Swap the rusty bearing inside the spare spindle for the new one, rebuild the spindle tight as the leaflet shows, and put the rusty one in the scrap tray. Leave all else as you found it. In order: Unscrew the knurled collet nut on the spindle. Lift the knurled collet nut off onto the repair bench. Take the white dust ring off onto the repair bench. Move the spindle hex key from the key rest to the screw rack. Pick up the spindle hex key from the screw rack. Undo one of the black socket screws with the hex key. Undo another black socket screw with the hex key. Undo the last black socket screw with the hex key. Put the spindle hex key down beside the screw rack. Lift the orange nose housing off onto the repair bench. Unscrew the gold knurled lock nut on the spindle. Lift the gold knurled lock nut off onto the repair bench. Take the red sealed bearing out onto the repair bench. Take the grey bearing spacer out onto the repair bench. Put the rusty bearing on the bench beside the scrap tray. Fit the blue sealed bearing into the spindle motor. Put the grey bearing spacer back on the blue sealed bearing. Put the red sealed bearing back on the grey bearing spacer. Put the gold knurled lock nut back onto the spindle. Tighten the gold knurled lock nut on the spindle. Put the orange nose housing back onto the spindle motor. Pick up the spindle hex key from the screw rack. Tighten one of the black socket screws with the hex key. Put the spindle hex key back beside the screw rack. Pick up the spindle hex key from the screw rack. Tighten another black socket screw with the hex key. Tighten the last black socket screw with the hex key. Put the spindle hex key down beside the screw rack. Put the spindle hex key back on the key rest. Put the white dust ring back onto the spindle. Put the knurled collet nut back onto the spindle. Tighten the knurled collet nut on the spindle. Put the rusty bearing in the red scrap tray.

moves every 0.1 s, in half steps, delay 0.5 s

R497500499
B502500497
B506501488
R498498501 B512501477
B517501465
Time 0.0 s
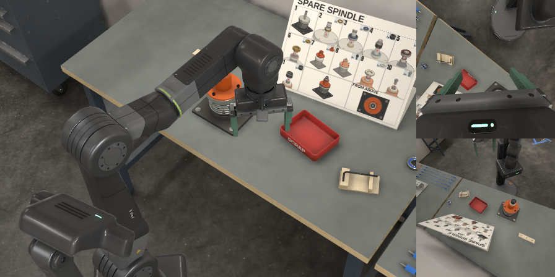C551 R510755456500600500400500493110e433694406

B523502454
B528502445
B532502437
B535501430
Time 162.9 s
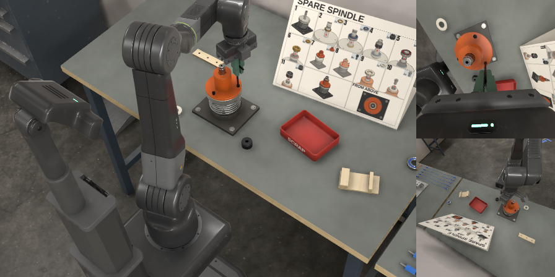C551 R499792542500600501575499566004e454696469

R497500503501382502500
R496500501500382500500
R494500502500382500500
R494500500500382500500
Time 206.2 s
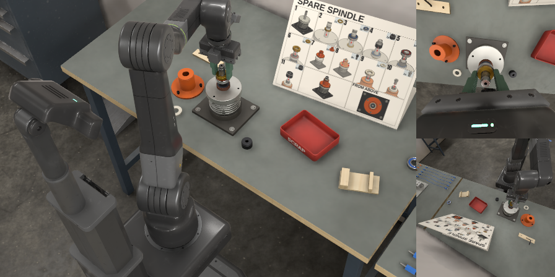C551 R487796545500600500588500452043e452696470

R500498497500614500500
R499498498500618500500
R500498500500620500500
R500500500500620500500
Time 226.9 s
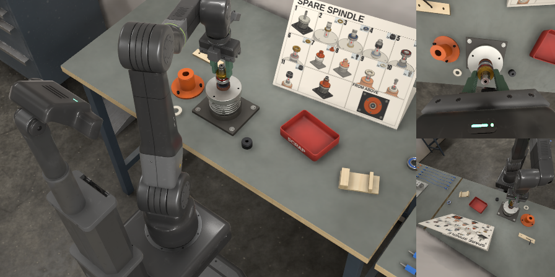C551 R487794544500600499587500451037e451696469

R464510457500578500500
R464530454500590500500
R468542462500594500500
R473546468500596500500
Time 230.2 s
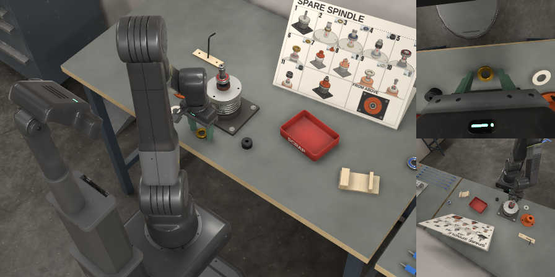C551 R467836522500600500423500564058e448698478

R517398517
R525392526
R531392537
R539396546
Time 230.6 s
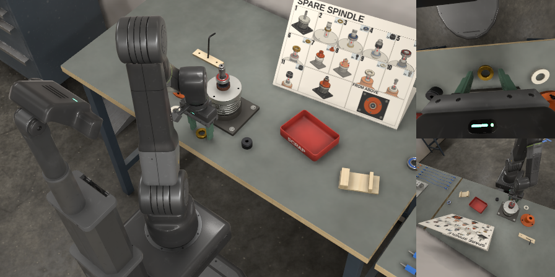C551 R467834522500600500423500564058e448697476

R543400550
R545410553
R547422552
R542444546
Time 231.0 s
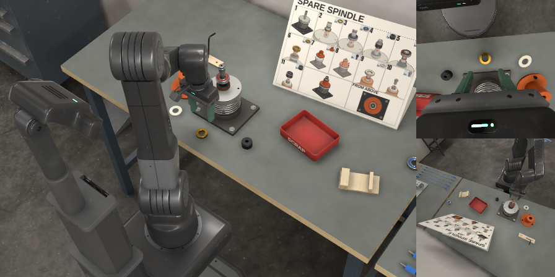C551 R471814525500600501423500564058e447694460

R532468538
R521500524
R510528512
R504552505
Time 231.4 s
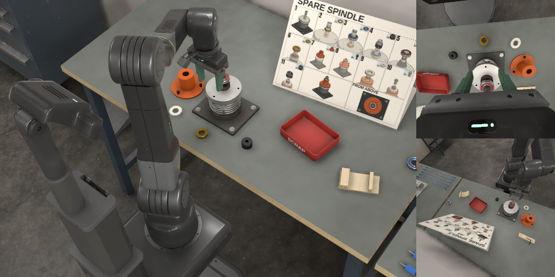C551 R479793536500600500423500564058e448694458

R502562499
R500552497
R500536497
R500518500
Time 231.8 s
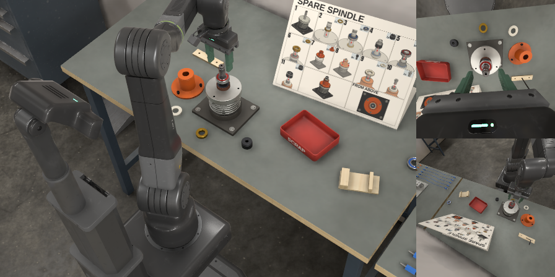C551 R486785544500600500423500564058e450695465

hold
hold
hold
R500500497500500500460
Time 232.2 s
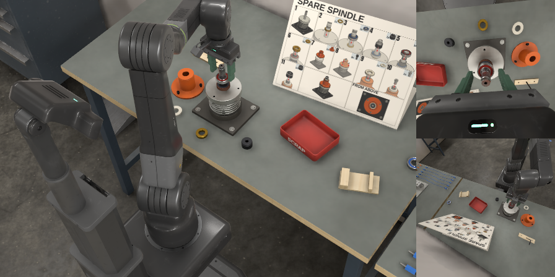C551 R487796545500600500423500564058e452696470

R500500497500500500460
R499498498500500500460
R499498498
hold
R502500499500500500460
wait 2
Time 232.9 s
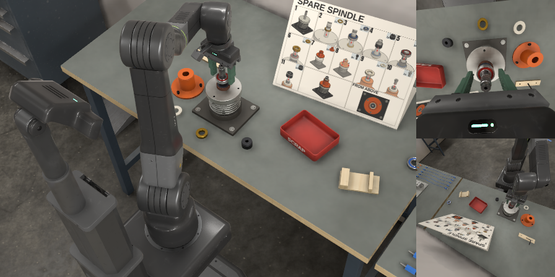C551 R487799545500600500423500564058e452696471

R499486498
R499464498
R500446497
R500436497
R499436496
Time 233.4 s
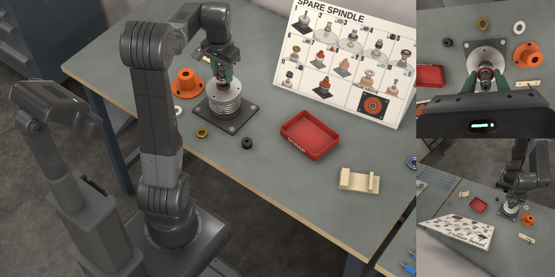C551 R487799545500600500423500564041e452696471

R498442488
R495468470
R492502447
R491536427
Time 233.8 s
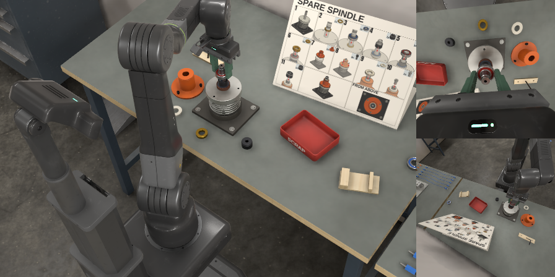C551 R487794545500600500423500564041e451696468

R489564415
R489582415
R488592421
R489598428
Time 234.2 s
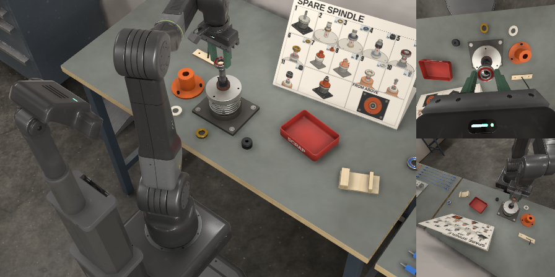C551 R486782542500600500423500564041e450695462

R490604435
R493606446
R495604457
R495594470
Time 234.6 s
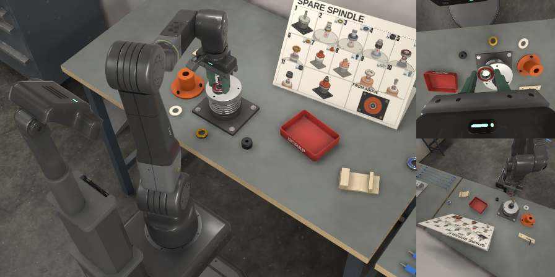C551 R484794525500600500423500564041e447694451

R497576484
R498552494
R499532498
R500516500
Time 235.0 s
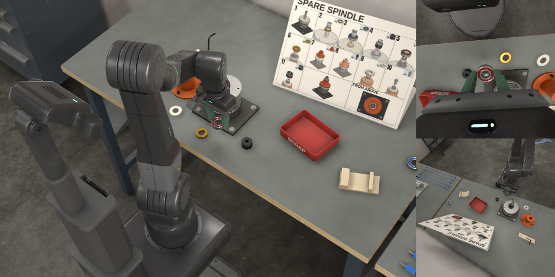C551 R482817511500600500423500564041e448694454

hold
hold
R502500499500500500514
hold
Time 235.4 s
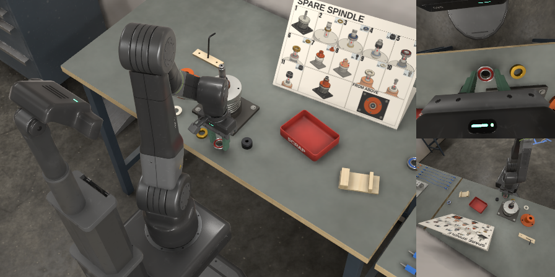C551 R481833507500600500423500564041e453696469

hold
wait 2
R499500498
R499496498
R500474500
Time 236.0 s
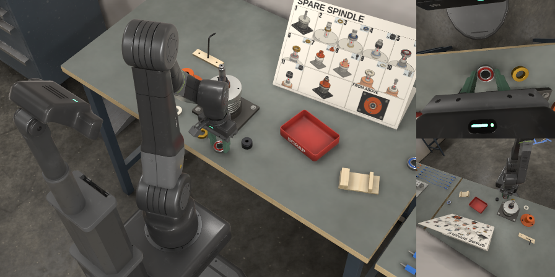C551 R481836507500600500423500564041e453697471

R500448503
R501418507
R502398514
R504388526
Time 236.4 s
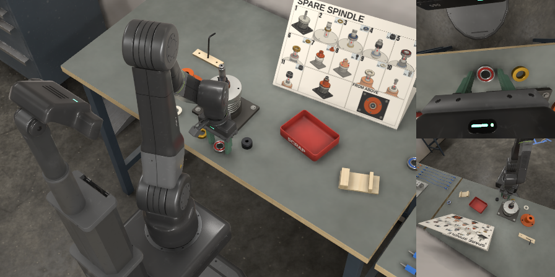C551 R481836507500600500423500564055e453697471

R505388537
R509392550
R510398562
R511408572
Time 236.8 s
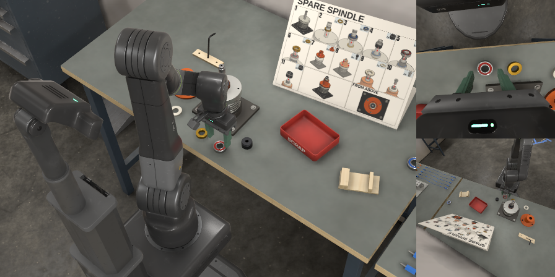C551 R481828508500600500423500564055e450694460

R512418582
R514434588
R513452586
R509484573
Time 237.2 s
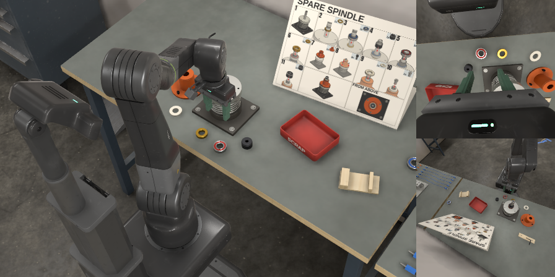C551 R482801516500600500423500564055e446693446

R507516554
R505552530
R502576512
R501580502
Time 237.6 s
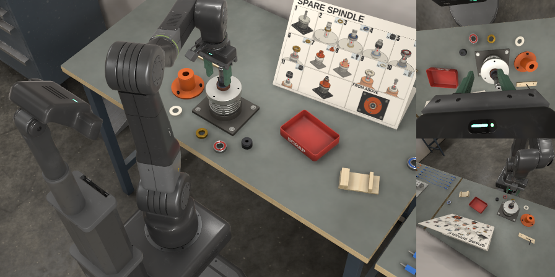C551 R485783532500600500423500564055e448694453

R500570497
R500554497
R500536497
R500518497
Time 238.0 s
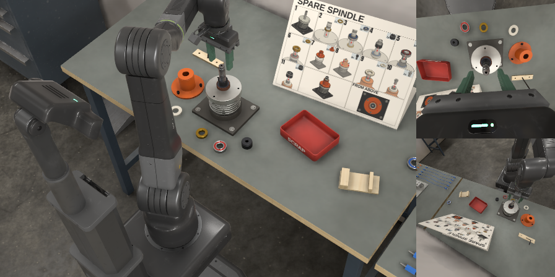C551 R486786544500600499423500564055e451695466

hold
hold
hold
R500498500500500500460
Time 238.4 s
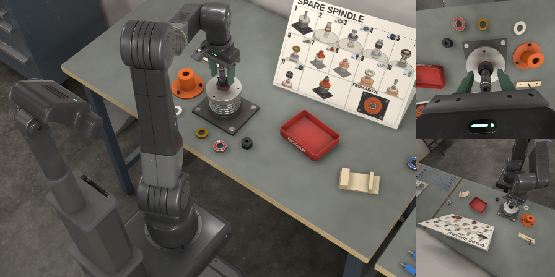C551 R486801545500600500423500564055e452697472

R500498500500500500460
R499500498500500500460
hold
R500498497500500500460
R500498497500500500490
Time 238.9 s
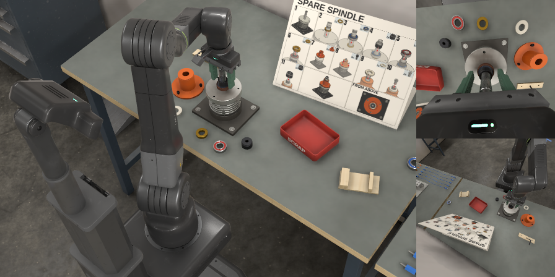C551 R486804544500600500423500564055e452697473

R500486500500500500490
R500462500500500500490
R500442497
R500432497
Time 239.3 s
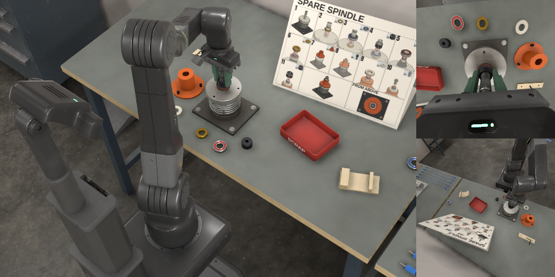C551 R486804545500600500423500564029e452697473

R499430498
R500430500
R502444509
R505468525
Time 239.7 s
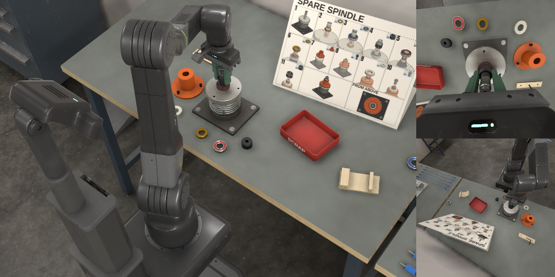C551 R486800545500600500423500564029e452697472

R509506545
R513548565
R515580574
R514596572
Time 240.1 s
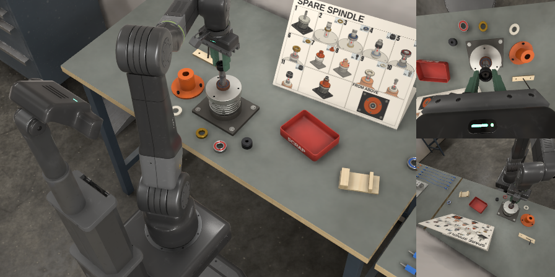C551 R486787545500600500423500564029e450695466

R513606565
R511612559
R510614549
R508614538
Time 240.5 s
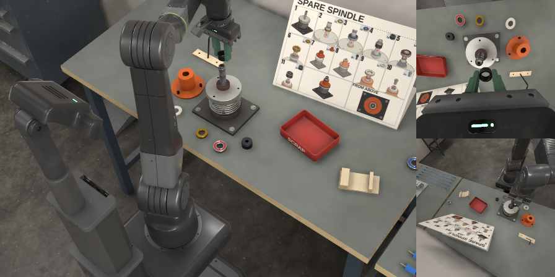C551 R488786554500600499423500564029e453697474

R505602525
R501582510
R500556500
R500536497
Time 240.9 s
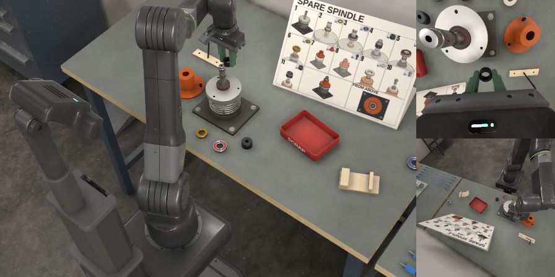C551 R491809569500600499423501564029e457706495

R500518497
hold
hold
hold
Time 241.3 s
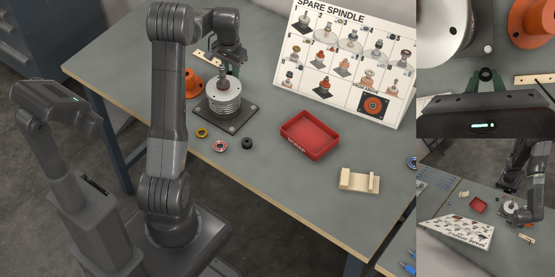C551 R492830575500600499423500564029e460715509

R502500499502502499529
hold
R499500498500500500500
hold
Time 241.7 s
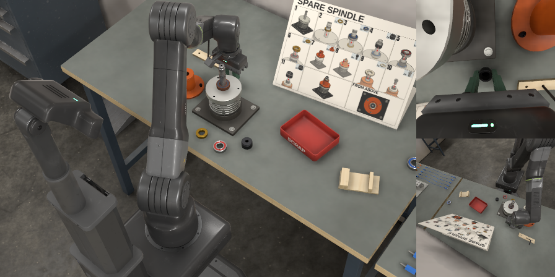C551 R492836575500600500423500564029e461717512

hold
R500496497
R500482497
R500454497
R500420494
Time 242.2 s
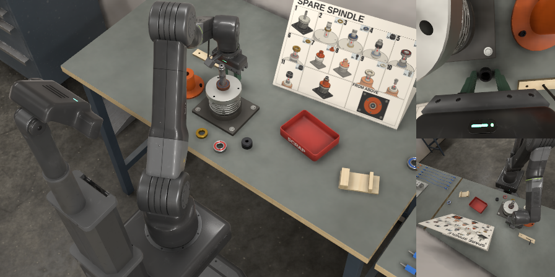C551 R492836575500600500424500565052e461717512

R498390488
R496376477
R493374464
R491378452
